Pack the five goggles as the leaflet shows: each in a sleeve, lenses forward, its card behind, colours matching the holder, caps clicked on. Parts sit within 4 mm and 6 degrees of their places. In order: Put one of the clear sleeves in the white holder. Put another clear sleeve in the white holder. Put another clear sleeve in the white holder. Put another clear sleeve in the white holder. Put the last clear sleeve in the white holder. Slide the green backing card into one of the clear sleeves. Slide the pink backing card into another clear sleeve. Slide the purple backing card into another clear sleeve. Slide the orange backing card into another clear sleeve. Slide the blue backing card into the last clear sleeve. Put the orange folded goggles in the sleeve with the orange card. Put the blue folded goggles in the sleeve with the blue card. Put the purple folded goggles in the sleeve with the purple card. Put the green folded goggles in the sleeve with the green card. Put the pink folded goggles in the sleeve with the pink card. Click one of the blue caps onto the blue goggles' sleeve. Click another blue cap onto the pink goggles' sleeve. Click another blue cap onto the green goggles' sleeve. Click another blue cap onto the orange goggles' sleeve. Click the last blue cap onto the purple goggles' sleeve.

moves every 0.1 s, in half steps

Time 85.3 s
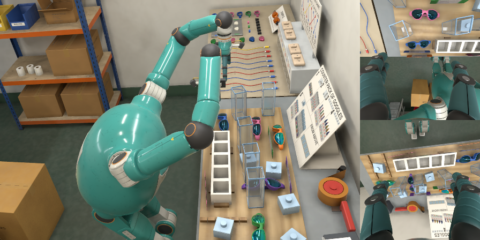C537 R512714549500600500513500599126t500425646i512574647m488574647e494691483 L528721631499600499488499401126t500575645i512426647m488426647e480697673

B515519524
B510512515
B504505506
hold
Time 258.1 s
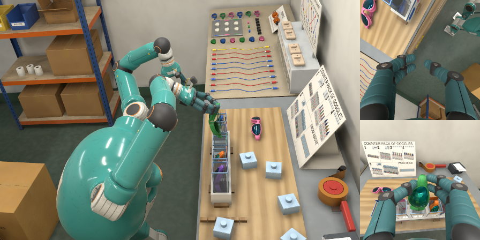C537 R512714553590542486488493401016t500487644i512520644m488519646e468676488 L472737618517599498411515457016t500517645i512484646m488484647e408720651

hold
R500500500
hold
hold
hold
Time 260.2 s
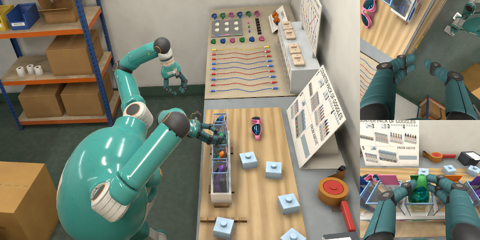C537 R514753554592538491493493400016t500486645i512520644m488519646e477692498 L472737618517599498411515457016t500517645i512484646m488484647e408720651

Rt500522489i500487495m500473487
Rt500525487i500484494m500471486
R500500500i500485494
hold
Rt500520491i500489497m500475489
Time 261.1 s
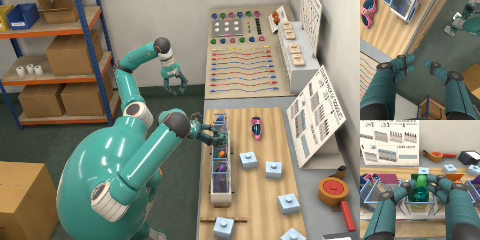C537 R514754554592538491493493400018t500485645i512520644m488519646e477693498 L472737618517599498411515457016t500517645i512484646m488484647e408720651

Rt500499500i500502500m500502500
R500498500t500498500i500503500m500503500
hold
Ri500501500
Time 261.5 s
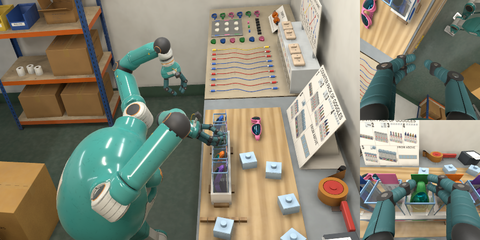C537 R514754554592538491493493400023t500483645i512523644m488522646e477693498 L472737618517599498411515457016t500517645i512484646m488484647e408720651

Rt500495500i500499501m500499500
Rt500495500m500499500
Rt500495500i500498501
R500498500t500495500i500502501m500503500
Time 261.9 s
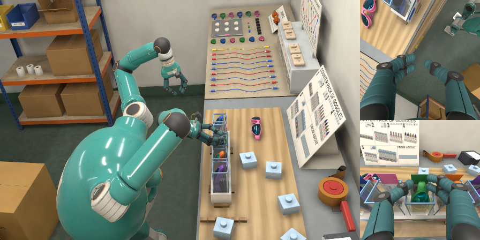C537 R514754554592538491493493400027t500478645i512522645m488522646e477692498 L472737618517599498411515457016t500517645i512484646m488484647e408720651

R498492500
R496486501i500503501
R496488501
hold
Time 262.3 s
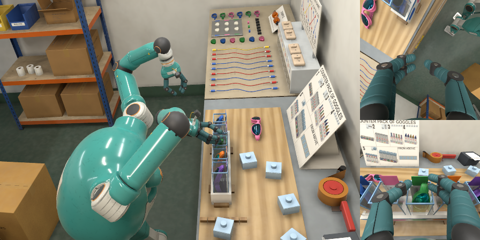C537 R514752554592538491493493400033t500475645i512524646m488525646e476691498 L472737618517599498411515457016t500517645i512484646m488484647e408720651

hold
hold
R498482500
R496462501
R498448500
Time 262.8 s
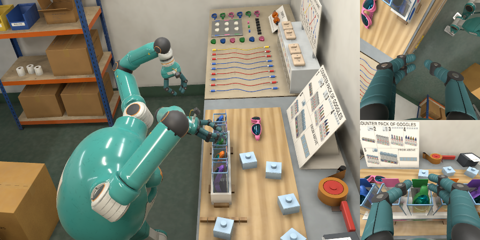C537 R513748554592538491493493400033t500474645i512525646m488525646e476689497 L472737618517599498411515457016t500517645i512484646m488484647e408720651

R502448500
R504466499
hold
hold
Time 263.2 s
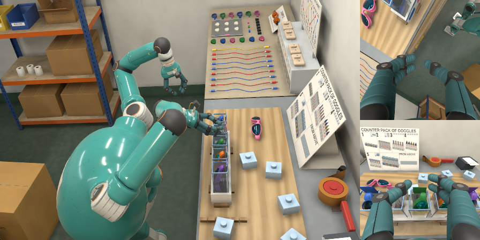C537 R514740554592538491493493400033t500474645i512525646m488525646e474686494 L472737618517599498411515457016t500517645i512484646m488484647e408720651

hold
hold
B500502500
R500500500 B500505500
B500508500
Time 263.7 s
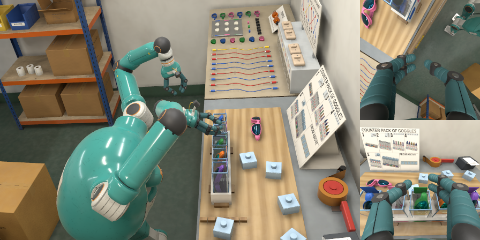C537 R514740555592538491493494400033t500474645i512525646m488525646e475686495 L472737619517599498411515457016t500517645i512484646m488484647e408720652

B500510500
B500512500
B501515500
B501518500
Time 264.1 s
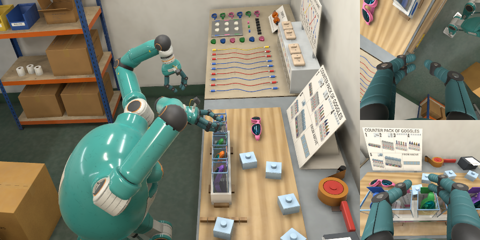C537 R514740561592538491493494400033t500474645i512525646m488525646e475686500 L473737625517599499411515457016t500517645i512484646m488484647e409720657

B500520500
B500522500
B500524500
B501527500
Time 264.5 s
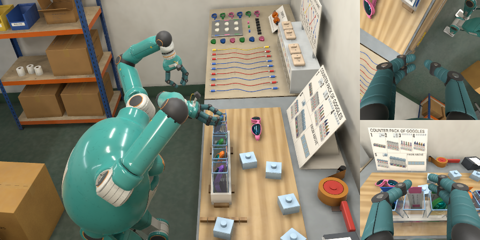C537 R515740571592538491493494400033t500474645i512525646m488525646e476686510 L474737635517599498411515457016t500517645i512484646m488484647e410720666

B501528500
B501530500
B500531500
B500533500
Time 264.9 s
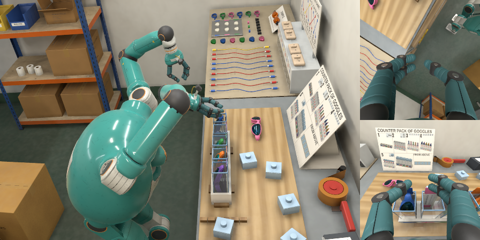C537 R517740584592538491493493400033t500474645i512525646m488525646e477686523 L475737649517599498411515457016t500517645i512484646m488484647e411720679

B501534500
B501536500
B501537500
B501538500
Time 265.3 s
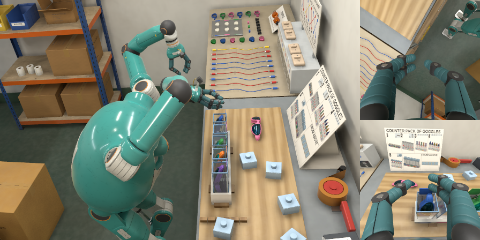C537 R519740600592538491493493400033t500474645i512525646m488525646e479686538 L477737664517599498411515457016t500517645i512484646m488484647e413720695

B501539500
B500539500
B500539500
B501539500
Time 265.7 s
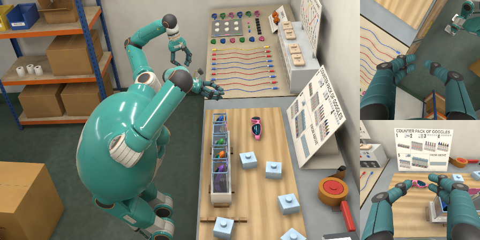C537 R520740617592538491493493400033t500474645i512525646m488525646e481686555 L478737681517599498411515457016t500517645i512484646m488484647e414720712

B501540500
B501541500
B501540500
B501540500
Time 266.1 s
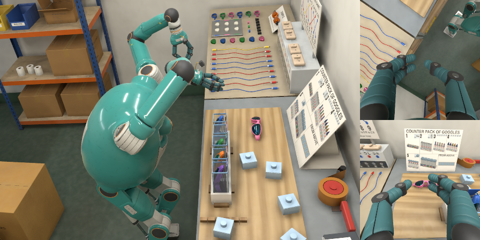C537 R522740635592538491493493400033t500474645i512525646m488525646e483686572 L481737699517599498411515457016t500517645i512484646m488484647e416720729

B501539500
B501537500
B501537500
B500537500
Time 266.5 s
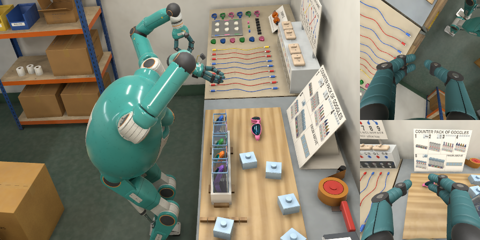C537 R524740651592538491493493400033t500474645i512525646m488525646e485686589 L482737715517599498411515457016t500517645i512484646m488484647e418720746

B500535500
B501534500
B501532500
B501530500
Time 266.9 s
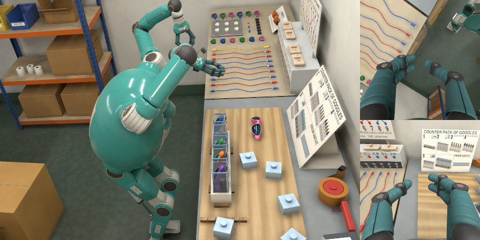C537 R526740666592538491493493400033t500474645i512525646m488525646e486686604 L484737730517599498411515457016t500517645i512484646m488484647e420720760

B501528500
B500527500
B500525500
B500523500
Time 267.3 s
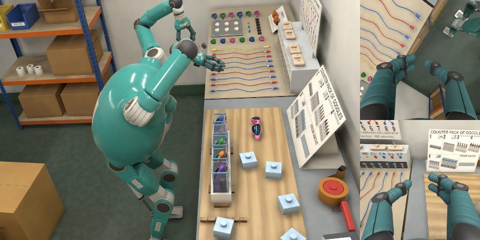C537 R527740677592538491493493400033t500474645i512525646m488525646e487686615 L485737741517599498411515457016t500517645i512484646m488484647e421720772

B501520500
B501518500
B500516500
B500514500
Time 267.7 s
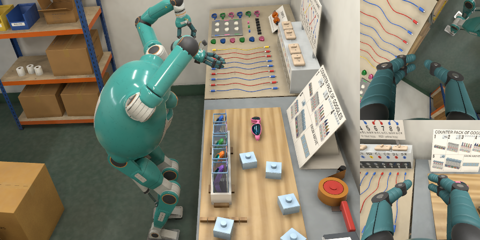C537 R528740684592538491493493400033t500474645i512525646m488525646e488686624 L486737749517599498411515457016t500517645i512484646m488484647e422720780

B500511500
B500508500
B500505499
B500503500
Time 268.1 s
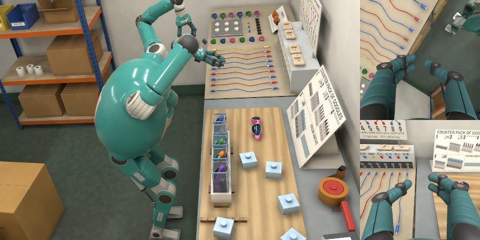C537 R528740687592538491493493400033t500474645i512525646m488525646e489686627 L486737752517599498411515458016t500517645i512484646m488484647e422720784

hold
hold
hold
R513514485513508503500t500499500i500501500m500501500
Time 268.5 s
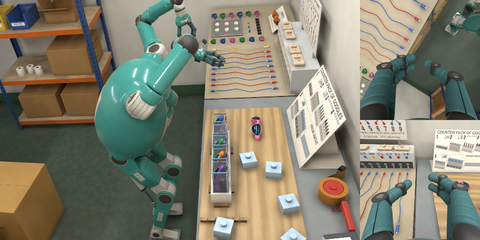C537 R528740687592538491492495400033t500474645i512525646m488525646e489686628 L486737752517599498411515457016t500517645i512484646m488484647e422720784

R526528469530516505500t500496500i500504500m500503500
R533532464553532508500
R533530466572546510500t500496500i500504500m500504500
R528528469578556510500
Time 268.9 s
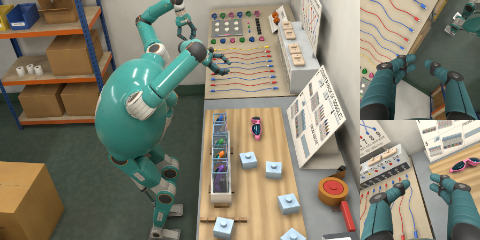C537 R535748680586549486465535413041t500470645i512529646m488528646e497692621 L486737752517599498411515457016t500517645i512484646m488484647e422720784

R526526471578560508500t500497500i500503500m500504500
R527522473578564506500t500497500i500503500
R526524471575568505500t500497500i500503500m500503500e526530471
R524524472571572504500e512512483
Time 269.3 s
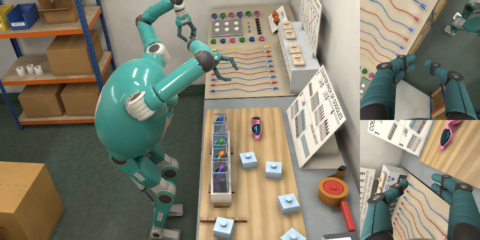C537 R540753673574564479433568470048t500467645i512532646m488532646e504700614 L486737752517599498411515457016t500517645i512484646m488484647e422720784

R525524474568576502500e512514483
R525524474566578499500t500499500i500501500m500501500e518526479
R527526473561578498500e520532479
R528526471557582497500
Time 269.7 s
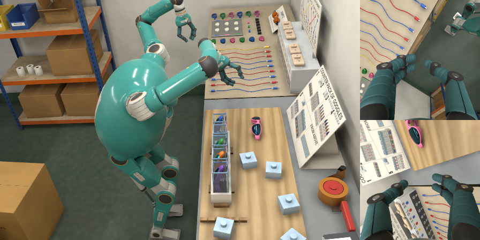C537 R545759667560575473438565544050t500466645i512533646m488533646e507704610 L486737752517599498411515457016t500517645i512484646m488484647e422721784

R526524471552584496500
R525524474548588495500e508518490
R527524473546590493500e503506497
R527524473541592492500e507512494
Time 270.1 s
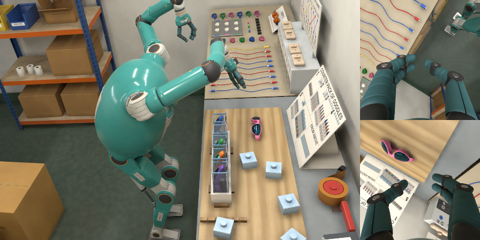C537 R550765661543584468487541590050t500466645i512533646m488533646e509709608 L486737752517598498411515457016t500517645i512484646m488484647e422721784

R526526471537594491500
R526526471533594490500
R527526473528594489500
R527526473524598488500
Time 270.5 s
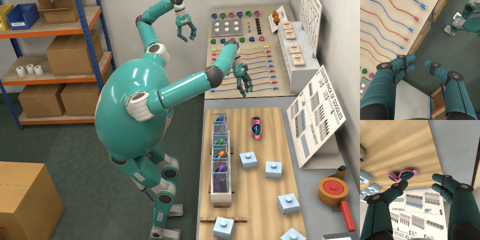C537 R556771654524590464554518582050t500466645i512533646m488533646e512715607 L486737752517599498411515457016t500517645i512484646m488484647e422721784

R527524473518598488500e501522514
R526526471513598487500
R528526471509596486500
R530532468505592486500
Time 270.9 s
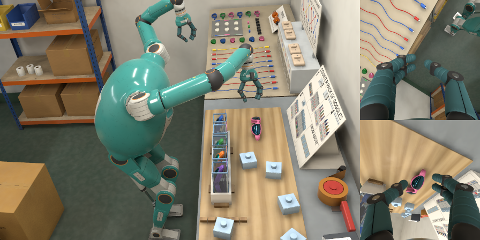C537 R561777648505592462597505525050t500466645i512533646m488533646e512722611 L486737752517599498411515457016t500517645i512484646m488484647e422720784

R531532466501580487500
R528530469498554492500
R521522477499526496500
R511512487
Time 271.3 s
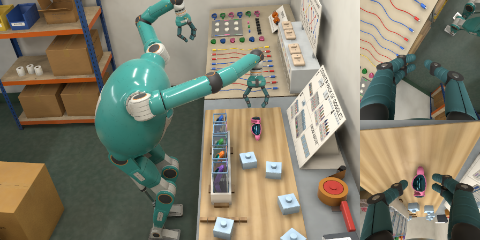C537 R566782642496592462600500490050t500466645i512533646m488533646e512728616 L486737752517599498411515457016t500517645i512484646m488484647e422720784

R505504495500502498500
hold
hold
hold
R499528488500500498500
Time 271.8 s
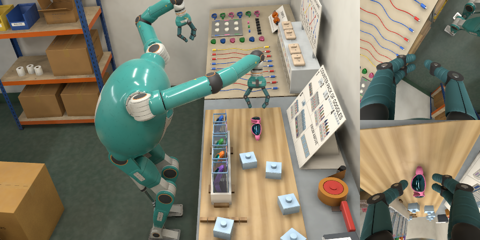C537 R566782642496592461599500490050t500466645i512533646m488533646e512728616 L486737752517599498411515457016t500517645i512484646m488484647e422720784

R496554474497502497500
R498558472497502497500
R499544480e508512471
R499530488
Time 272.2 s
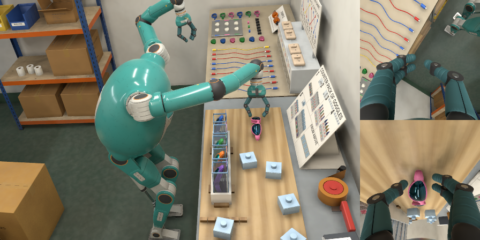C537 R566793636498592460599497489050t500466645i512533646m488533646e514733608 L486737752517599498411515457016t500517645i512484646m488484647e422720784

R498518492
R499508496
hold
hold
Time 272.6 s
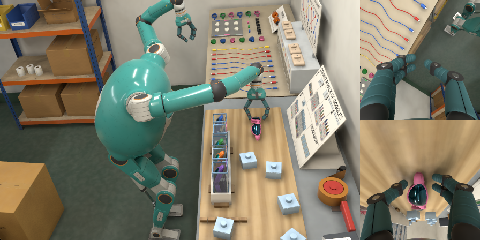C537 R566796635498592460599497489050t500466645i512533646m488533646e515734606 L486737752517598498411515457016t500517645i512484646m488484647e422721784

Rt500505500i500495500m500495500
hold
Rt500505500i500495500m500495500
Rt500505500i500495500m500495500
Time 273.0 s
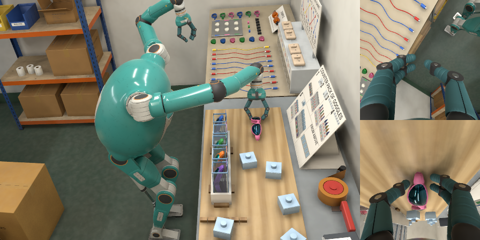C537 R566796635498592460599497489040t500471645i512528646m488528646e515734606 L486737752517599498411515457016t500517645i512484646m488484647e422721784

Rt500505500i500495500m500495500
Rt500505500i500495500m500495500
Rt500505500i500495500m500495500
Rt500505500i500495500m500495500
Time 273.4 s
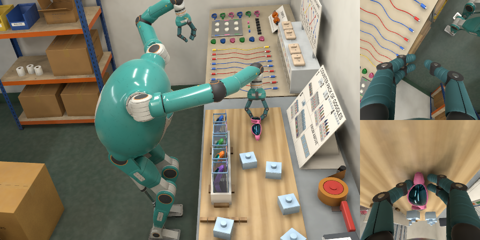C537 R566796635498592460599497489028t500477645i512522646m488522646e515734606 L486737752517599498411515457016t500517645i512484646m488484647e422721784

Rt500505500i500495500m500495500
Rt500505500i500495500m500495500
Rt500499500i500495500m500501500
Ri500495500m500501500
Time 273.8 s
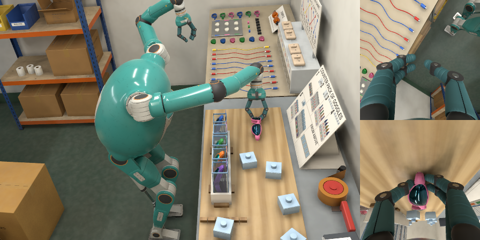C537 R566796635498592460599497489023t500479646i512517647m488521647e515734607 L486737752517599498411515457016t500517645i512484646m488484647e422721784

Ri500498500
Rt500512496i500495498m500491497
Rt500519493i500491496m500486495
R500492500t500516494m500488496
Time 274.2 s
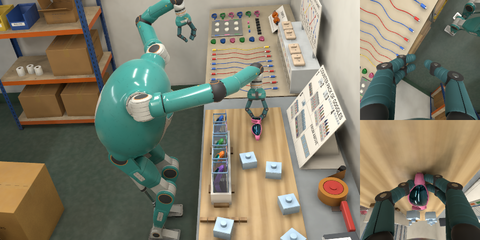C537 R566796635498592460599497489019t500482645i512515646m488519646e515734606 L486737752517599498411515457016t500517645i512484646m488484647e422721784

R500472500t500517493i500488495m500486495
R500450500t500520491i500486494m500483494
R500434500t500521491i500485494m500482494
R500432500t500522490i500484494
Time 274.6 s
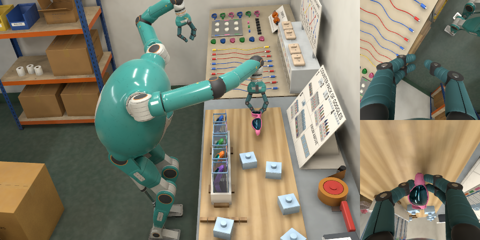C537 R566784635498592460599497489018t500482645i512515646m488519646e514729606 L486737752517599498411515457016t500517645i512484646m488484647e422721784

R500440500
R500458500t500523490m500481493
Rt500523489i500483493
Rt500524489m500480492
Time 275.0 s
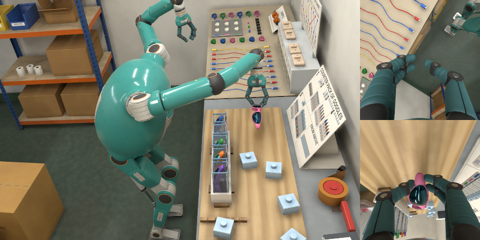C537 R566777635498592460599497489018t500482645i512515646m488519646e514724607 L486737752517599498411515457016t500517645i512484646m488484647e422721784

Rt500524488i500482492
R500500500t500525488m500479492
Ri500481491m500479491 B500499500
Rt500526487m500478491 B500497500
Ri500480492 B500493500
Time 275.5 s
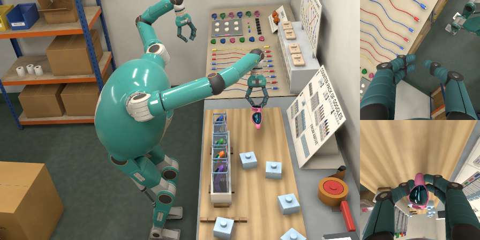C537 R566777635498592460599497489017t500482645i512515645m488519646e514724606 L486737751517599498411515457016t500517645i512484646m488484647e422721784

Rt500527486i500480491m500477490 B500490500
B500486500
Rt500528486i500479491 B500482500
Rt500528485m500476489 B499479500
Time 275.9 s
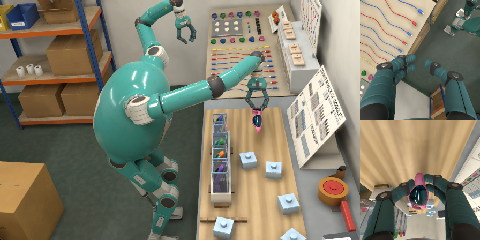C537 R565777628498592460599497489017t500482645i512515646m488519646e513724601 L485737745517599498411515457016t500517645i512484646m488484647e422721778

B499476500
B499474500
B500471500
B500469500
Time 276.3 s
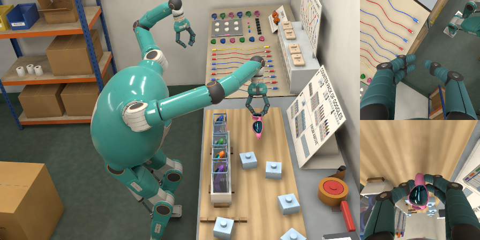C537 R564777616498592460599497489017t500482644i512515646m488518646e512724589 L484737733517599498411515457016t500517645i512484646m488484647e420721767

B500467500
B499465500
B499464500
B499463500
